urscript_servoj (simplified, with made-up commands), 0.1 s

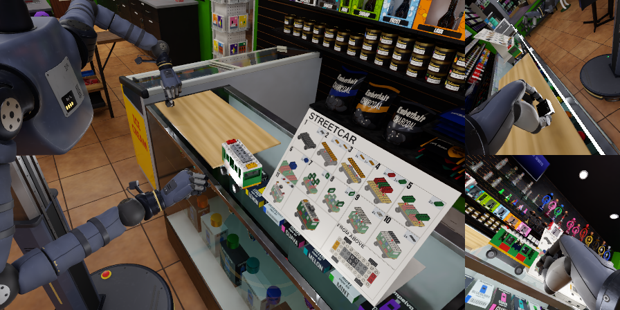R joints -5 32 -45 113 -96 -27 113, 455 -48 73, 78 37 -50, 45 21 87, 0, tips 21 44 80, 17 46 124, 6 43 74, -10 40 66, -22 39 60. L joints 65 108 -100 100 138 -55 -101, 273 509 71, 0 0 -100, -43 90 0, 14, tips 16 -27 124, 15 -68 125, 6 -45 63, -10 -43 56, -22 -42 51. Torso joints 864. Base. Camera 511 -748 674, 2 82 -58, 100 -3 0
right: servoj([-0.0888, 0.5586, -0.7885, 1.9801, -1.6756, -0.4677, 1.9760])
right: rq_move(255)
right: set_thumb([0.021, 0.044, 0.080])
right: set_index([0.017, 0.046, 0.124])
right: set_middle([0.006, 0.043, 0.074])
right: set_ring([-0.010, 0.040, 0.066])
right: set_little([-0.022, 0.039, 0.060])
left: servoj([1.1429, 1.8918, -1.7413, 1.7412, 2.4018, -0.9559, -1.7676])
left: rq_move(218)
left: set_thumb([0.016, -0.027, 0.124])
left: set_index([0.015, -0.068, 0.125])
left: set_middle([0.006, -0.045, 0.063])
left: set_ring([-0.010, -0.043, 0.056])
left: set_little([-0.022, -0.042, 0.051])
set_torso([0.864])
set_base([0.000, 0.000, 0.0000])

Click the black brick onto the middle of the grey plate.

right: servoj([-0.0886, 0.5594, -0.7885, 1.9798, -1.6762, -0.4680, 1.9779])
right: set_thumb([0.021, 0.045, 0.080])
right: set_index([0.017, 0.047, 0.125])
left: servoj([1.1330, 1.9097, -1.6789, 1.8031, 2.3690, -0.9330, -1.6514])
left: rq_move(254)
left: set_thumb([0.017, -0.043, 0.119])
left: set_index([0.018, -0.052, 0.121])
left: set_middle([0.006, -0.044, 0.063])
left: set_little([-0.021, -0.042, 0.051])
set_base([0.000, 0.000, -0.0003])
